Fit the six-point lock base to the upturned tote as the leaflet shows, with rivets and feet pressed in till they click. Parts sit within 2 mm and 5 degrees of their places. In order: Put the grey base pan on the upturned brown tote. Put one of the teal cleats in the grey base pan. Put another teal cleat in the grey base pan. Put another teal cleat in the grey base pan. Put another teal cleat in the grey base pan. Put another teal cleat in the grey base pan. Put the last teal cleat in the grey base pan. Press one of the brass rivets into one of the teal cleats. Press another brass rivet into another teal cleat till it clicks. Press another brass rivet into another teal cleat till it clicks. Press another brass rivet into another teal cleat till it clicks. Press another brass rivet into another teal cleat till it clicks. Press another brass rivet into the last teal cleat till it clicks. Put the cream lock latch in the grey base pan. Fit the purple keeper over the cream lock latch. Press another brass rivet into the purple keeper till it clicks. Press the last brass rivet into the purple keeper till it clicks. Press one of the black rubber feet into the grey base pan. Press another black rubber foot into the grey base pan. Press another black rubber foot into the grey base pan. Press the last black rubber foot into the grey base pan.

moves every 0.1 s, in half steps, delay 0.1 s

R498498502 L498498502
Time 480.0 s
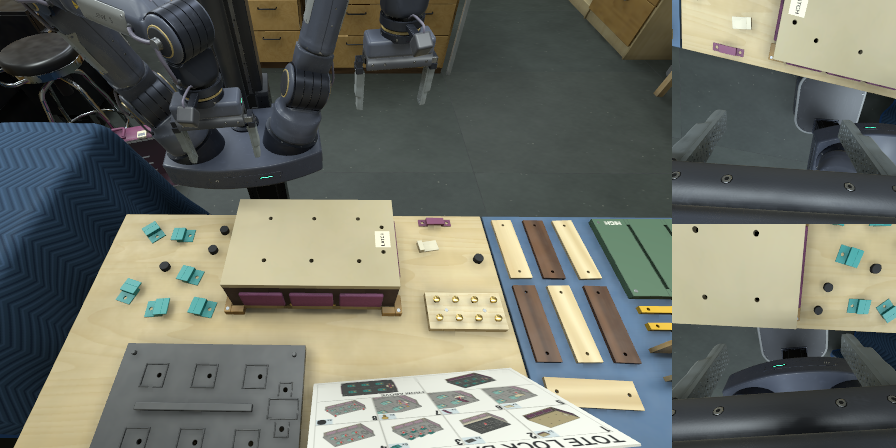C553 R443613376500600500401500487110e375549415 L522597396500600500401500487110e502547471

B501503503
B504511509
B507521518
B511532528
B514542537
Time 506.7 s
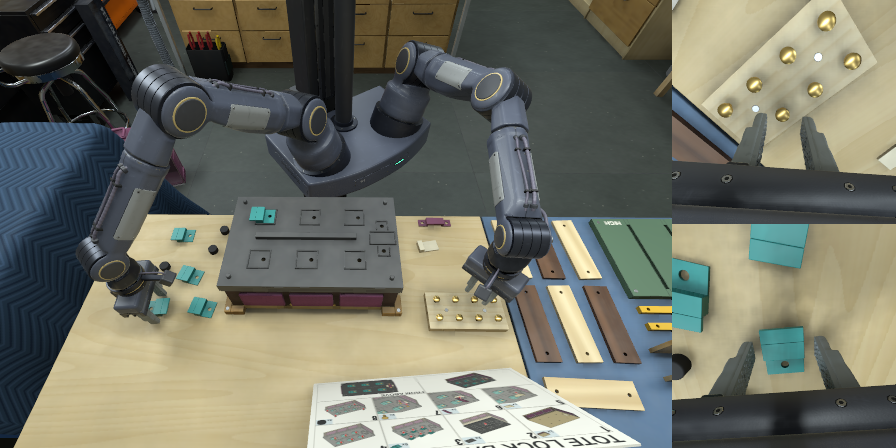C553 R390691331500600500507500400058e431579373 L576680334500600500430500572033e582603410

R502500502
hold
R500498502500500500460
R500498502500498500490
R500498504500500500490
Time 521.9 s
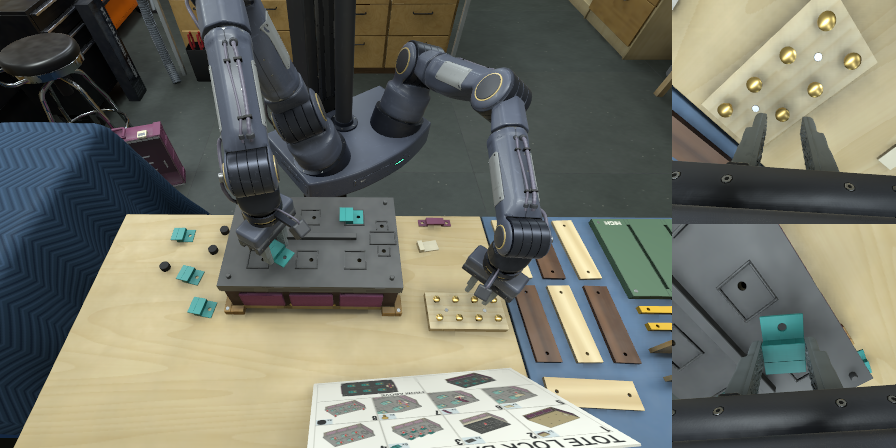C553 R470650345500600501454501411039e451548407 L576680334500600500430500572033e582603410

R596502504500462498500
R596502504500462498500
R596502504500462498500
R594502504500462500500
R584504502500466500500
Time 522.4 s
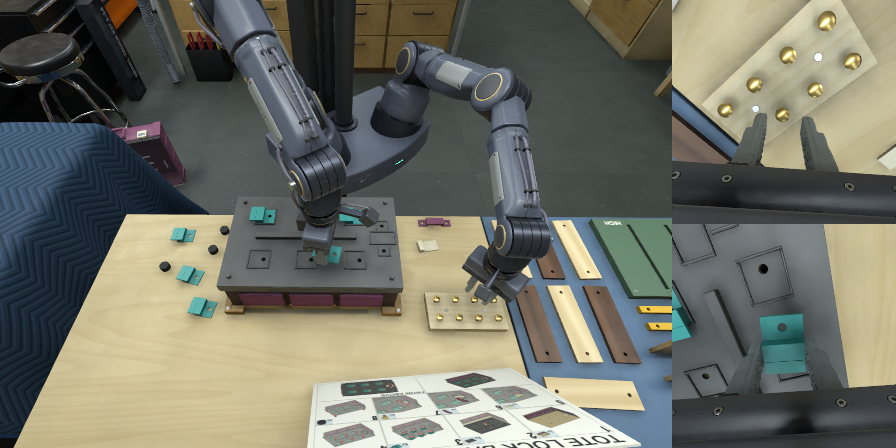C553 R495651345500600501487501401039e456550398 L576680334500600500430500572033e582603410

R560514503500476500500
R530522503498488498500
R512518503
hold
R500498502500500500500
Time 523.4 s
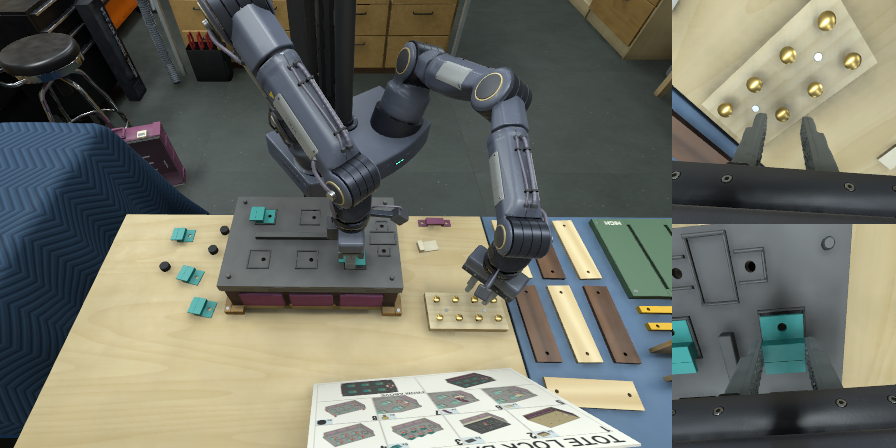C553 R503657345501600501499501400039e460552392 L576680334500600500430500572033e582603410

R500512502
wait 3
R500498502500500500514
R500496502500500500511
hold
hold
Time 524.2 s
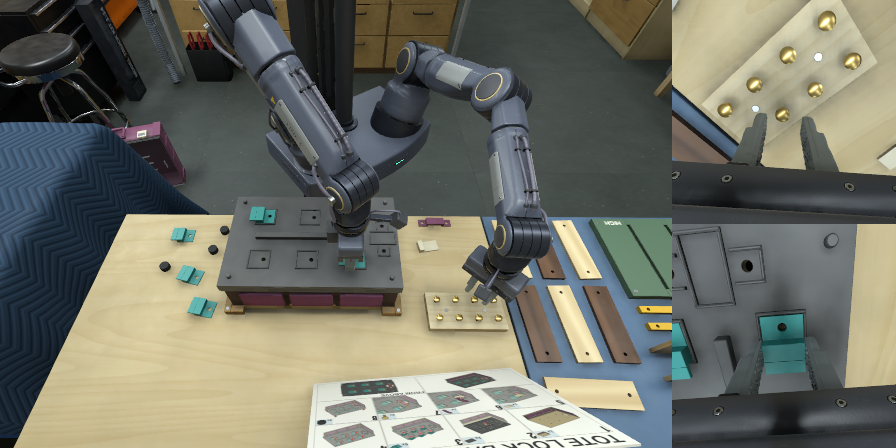C553 R503658345501600501499501400039e460552391 L576680334500600500430500572033e582603410

hold
R500496504
R500482504
R498466504
R478458499
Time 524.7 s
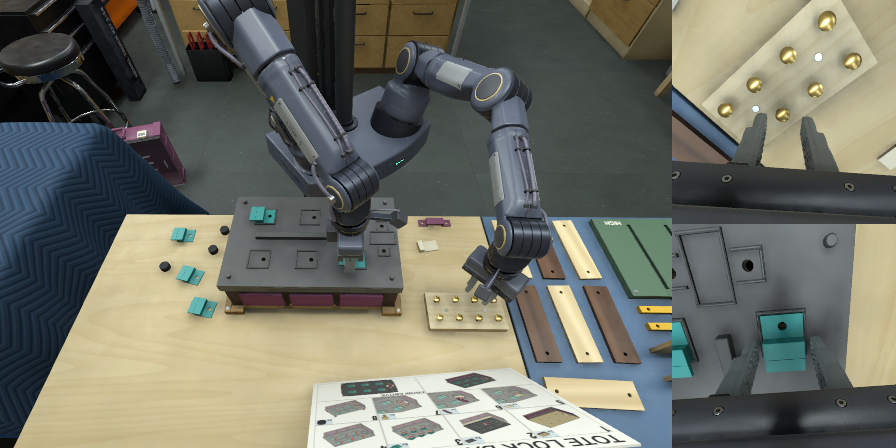C553 R503656345501600501499501400050e459551393 L576680333500600500430500572033e582603410

R452460496500502500508
R424476491500506500500
R403492488500506500500
R395502489500506500500
R393504487500506502500
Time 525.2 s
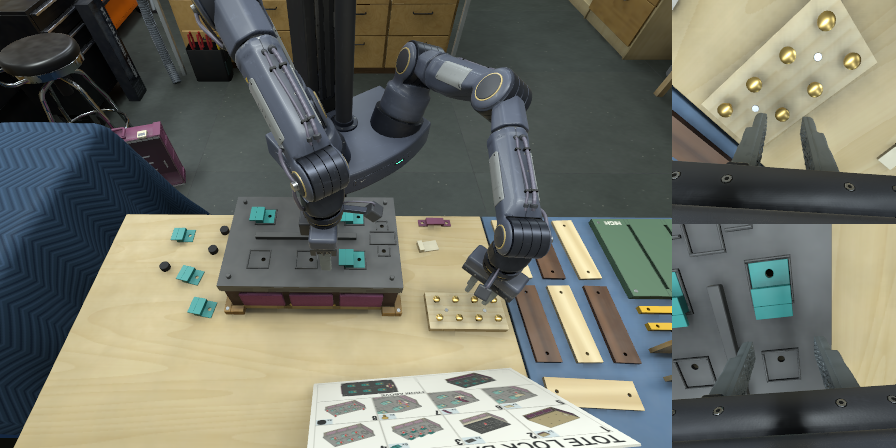C553 R486650342501600501496501400058e453549401 L576680334500600500430500572033e582603410

R393502487498506502500
R393502487498506502500
R393502489500506500500
R395504489500506500500
R393504489500506502500
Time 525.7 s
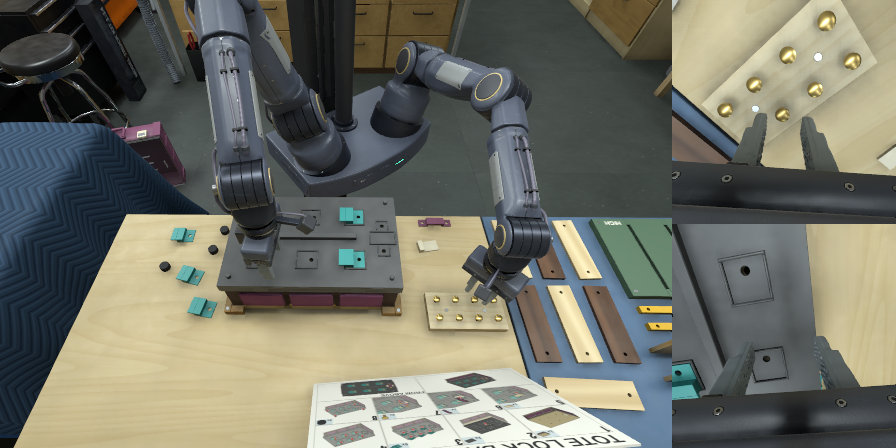C553 R461651338501600501491501400058e451549403 L576680334500600500430500572033e582603410

R393504489500506502500
R393504489498506502500
R393510489498506500500
R403530488498506500500
R415552490500506502500
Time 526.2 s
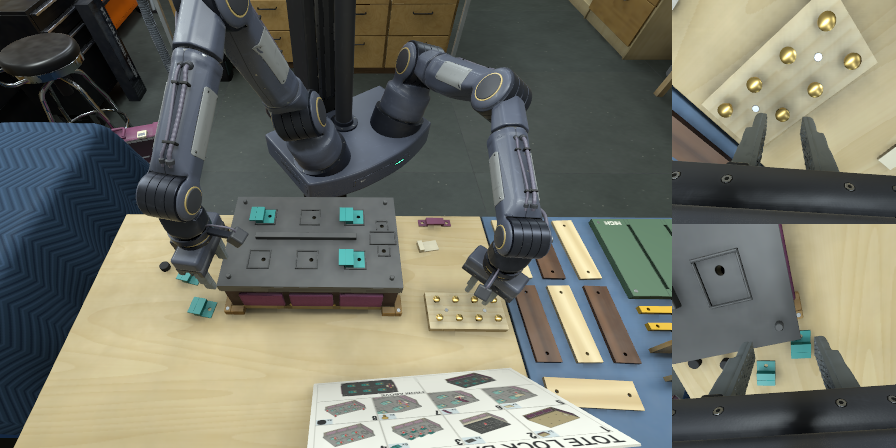C553 R432653334501600501485501401058e449552398 L576680334500600500430500572033e582603410

R434576493500504502500
R454590496
R466594498498502500500
R474588499
R486566501
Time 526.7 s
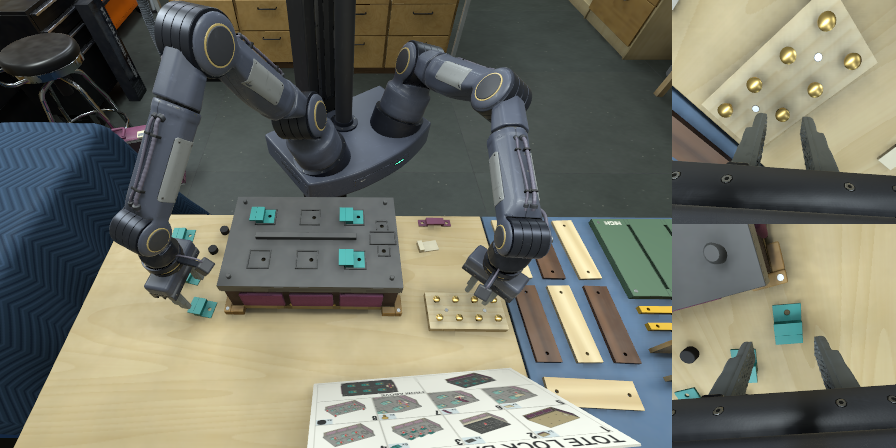C553 R416675332501600501482501402058e442564381 L576680333500600500430500572033e582603410

R498544502
R502522504
hold
R500498502
hold
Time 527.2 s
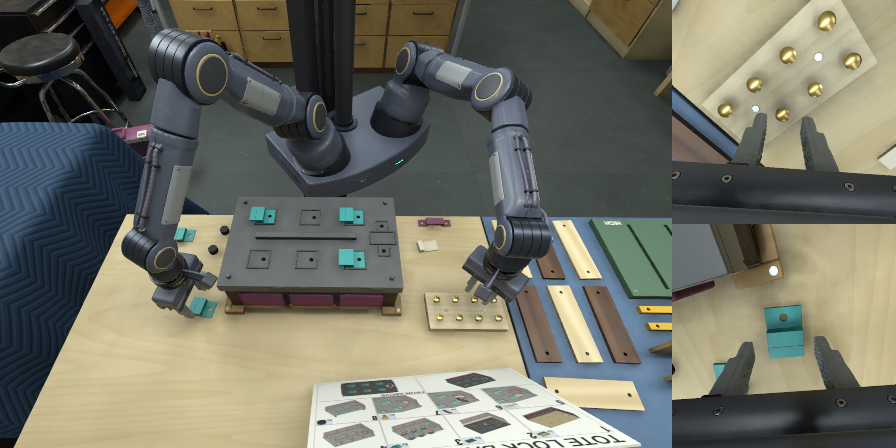C553 R414684331500600500482500402058e441567378 L576680334500600500430500572033e582603410

R500500502
R500512502
R500526502
R502530500500500502500
R500522500
R500512502
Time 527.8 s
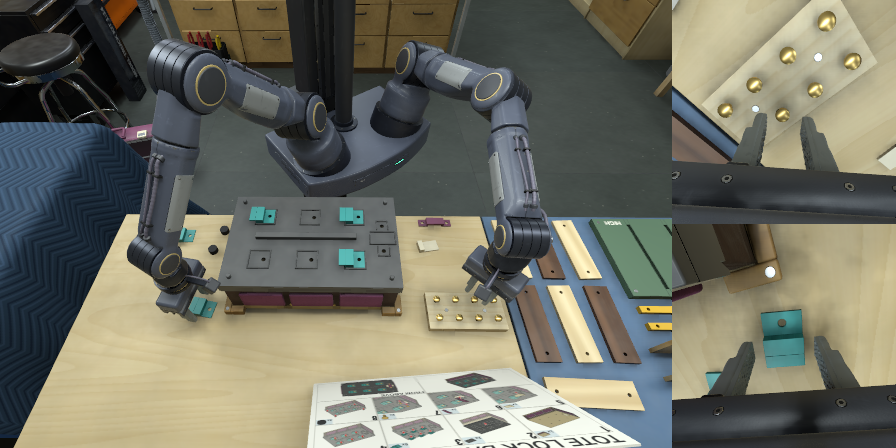C553 R415689331500600501482501402058e440571375 L576680333500600500430500572033e582603410

R500506502498500500460
R502502502498500500460
R500500504500500500460
R500500504
hold
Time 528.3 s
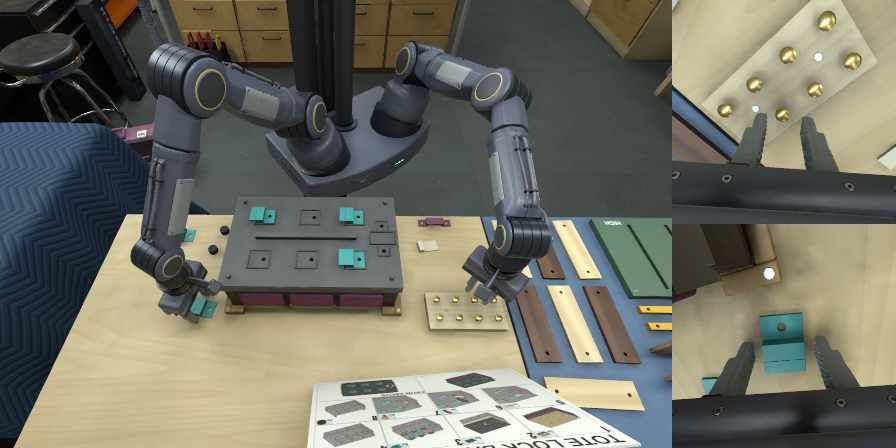C553 R415691331500600500482500402055e440571374 L576680334500600500430500572033e582603410

R500498502500500500460
R500498502500500500490
R500498502500500500490
R500498502500500500490
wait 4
R504466504
R506434504
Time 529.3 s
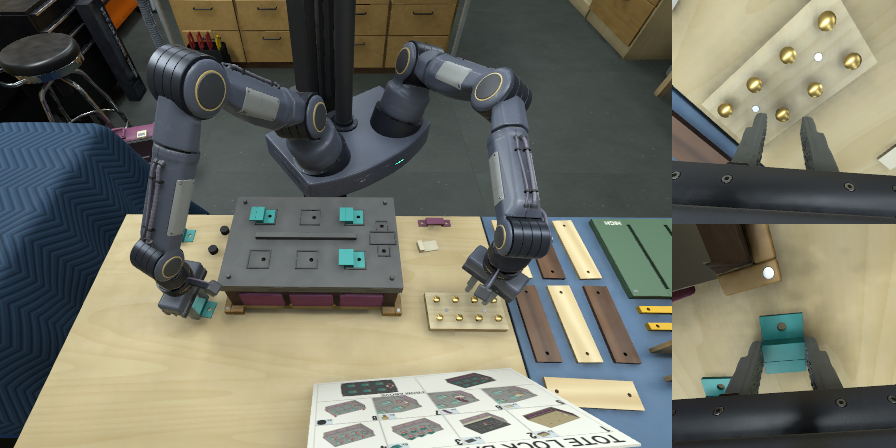C553 R415691331500600501482501402039e440570375 L576680333500600500430500572033e582603410

R510408504
R512398505500498500500
R514392505
R516392505
R524396507
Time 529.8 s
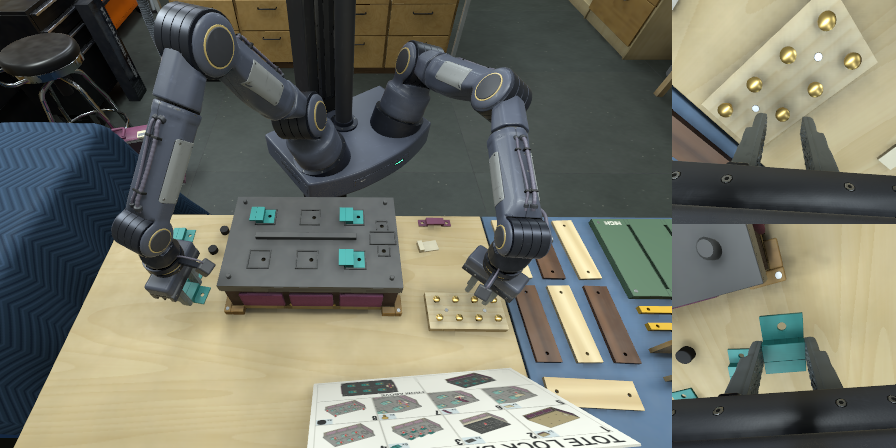C553 R417666332499600500483500402039e446557389 L576680334500600500430500572033e582603410

R536408510500496500500
R565436517500494500500
R591472522500492498500
R605492525502492500500
R605498525502492500500
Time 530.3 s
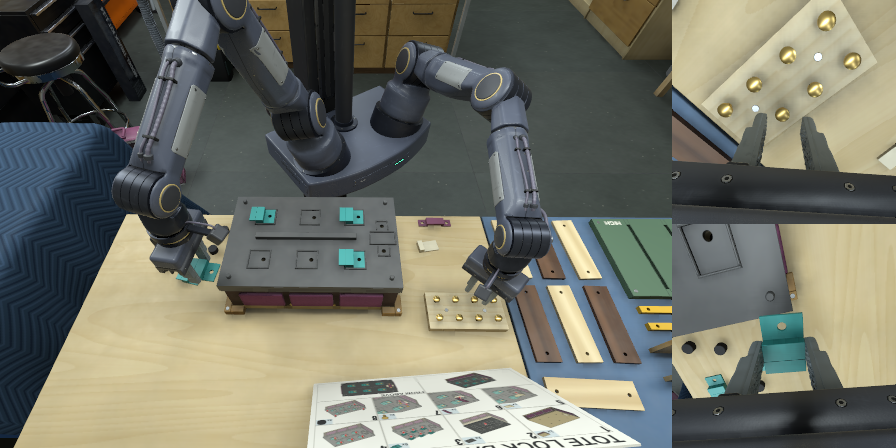C553 R433650335500600500487500401039e449550402 L576680334500600500430500572033e582603410

R607500525500492500500
R605502525500492498500
R607504525500492498500
R605506525500492500500
R599508524500492500500
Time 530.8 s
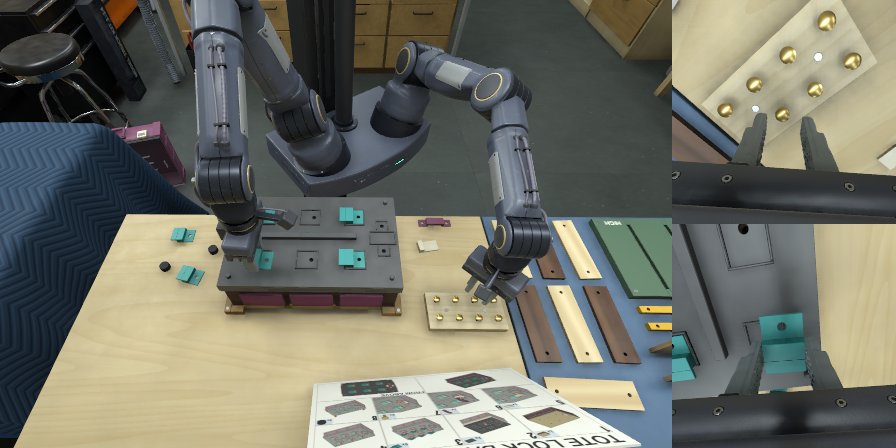C553 R460651342499600500494500400039e450549406 L576680334500600500430500572033e582603410

R589510522500494498500
R563516515500496498500
R534520510
R512514505500498500500
hold
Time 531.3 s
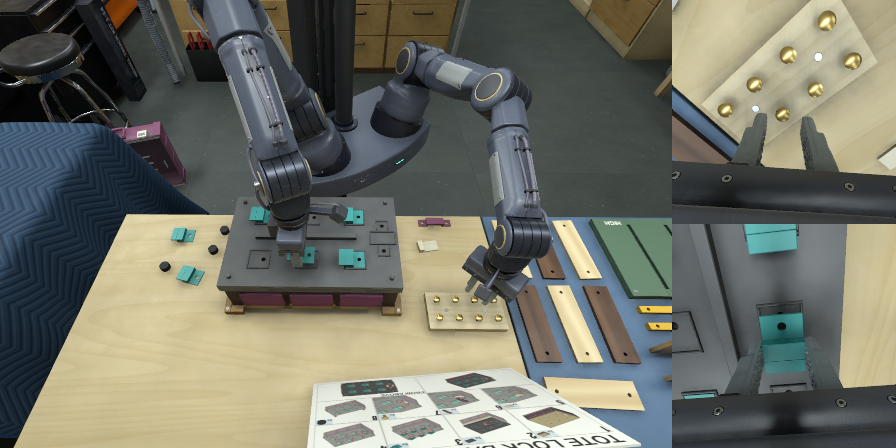C553 R477655346499600500498500400039e452549403 L576680334500600500430500572033e582603410

hold
R500498502
R500500502
R500506502
R500510502
R500512502
